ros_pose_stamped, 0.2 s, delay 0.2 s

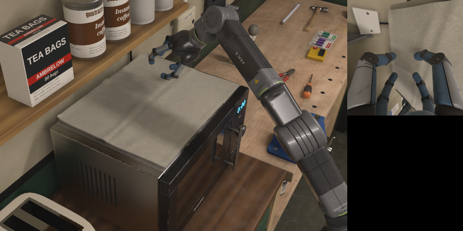R 421 -514 366, 51 -44 -74, 7 88 -47, 60, tips 0 -38 147, 38 0 147, 0 38 147, -38 0 147. Camera 702 626 1093, -21 -76 -62, -97 25 3
pose: {position: {x: 0.4210, y: -0.5142, z: 0.3663}, orientation: {x: -0.031, y: 0.932, z: -0.245, w: 0.265}}
gripper: {position: 0.0595}
thumb: {thumb_x: 0.0000, thumb_y: -0.0378, thumb_z: 0.1468}
index: {index_x: 0.0377, index_y: -0.0002, index_z: 0.1470}
middle: {middle_x: 0.0000, middle_y: 0.0377, middle_z: 0.1467}
ring: {ring_x: -0.0378, ring_y: 0.0001, ring_z: 0.1468}

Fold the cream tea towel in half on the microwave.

pose: {position: {x: 0.3381, y: -0.5842, z: 0.3504}, orientation: {x: 0.005, y: 0.944, z: -0.233, w: 0.231}}
gripper: {position: 0.0613}
thumb: {thumb_x: 0.0000, thumb_y: -0.0383, thumb_z: 0.1468}
index: {index_x: 0.0385, index_y: -0.0002, index_z: 0.1470}
middle: {middle_x: 0.0000, middle_y: 0.0385, middle_z: 0.1467}
ring: {ring_x: -0.0384, ring_y: 0.0001, ring_z: 0.1467}
